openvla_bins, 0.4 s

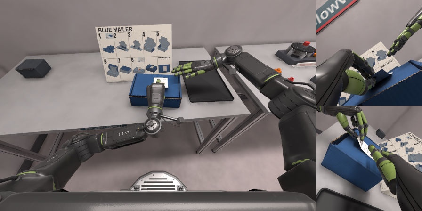R 168 -128 626, -34 56 75, -94 -25 -24, 29, tips 57 103 74, 27 141 101, 5 153 102, -18 145 97, -40 121 88. L 10 -91 566, 4 -41 91, -3 91 41, 0, tips 15 -40 124, 24 -51 125, 6 -51 124, -10 -43 56, -22 -42 50. Base. Head 0 52. Camera 1318, 0 -61 -79

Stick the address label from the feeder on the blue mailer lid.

127 128 128 128 128 128 75 128 128 128 128 128 128 128 128 128 128 128 128 128 128 128 127 128 128 128 128 128 0 128 128 128 128 128 128 128 128 128 128 128 128 128 128 128 128 128 128 128 128
